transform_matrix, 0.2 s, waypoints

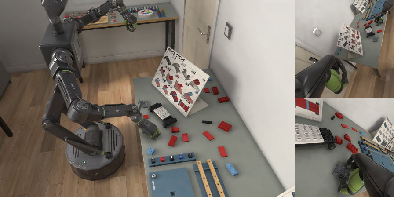R 471 -442 2, 0 0 -100, 86 -51 0, 22, tips 17 21 106, 17 72 107, 7 44 68, -10 41 60, -21 40 55. L 445 268 325, 0 0 -100, -77 64 -1, 0, tips 17 -42 106, 20 -51 108, 7 -45 64, -10 -42 57, -21 -42 52. Base. Camera 389 -1266 1061, 7 73 -68, 99 -14 -5
right matrix: 0.508 0.861 0.001 0.471 0.861 -0.508 -0.001 -0.442 0.000 0.002 -1.000 0.002; gripper: 0.022; thumb: 0.017 0.021 0.106; index: 0.017 0.072 0.107; middle: 0.007 0.044 0.068; ring: -0.010 0.041 0.060; little: -0.021 0.040 0.055
left matrix: -0.643 -0.766 0.003 0.445 -0.766 0.643 -0.005 0.268 0.002 -0.005 -1.000 0.325; gripper: 0.000; thumb: 0.017 -0.042 0.106; index: 0.020 -0.051 0.108; middle: 0.007 -0.045 0.064; ring: -0.010 -0.042 0.057; little: -0.021 -0.042 0.052
base: 0.000 0.000 0.000

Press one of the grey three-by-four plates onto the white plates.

right matrix: 0.520 0.854 -0.002 0.470 0.854 -0.520 0.006 -0.442 0.004 -0.005 -1.000 0.001; gripper: 0.007; thumb: 0.017 0.025 0.105; index: 0.017 0.068 0.106; middle: 0.007 0.044 0.067; ring: -0.010 0.041 0.059
left matrix: -0.640 -0.768 0.001 0.446 -0.768 0.640 -0.006 0.269 0.004 -0.005 -1.000 0.324; thumb: 0.021 -0.062 0.091; index: 0.023 -0.033 0.094; little: -0.022 -0.042 0.052
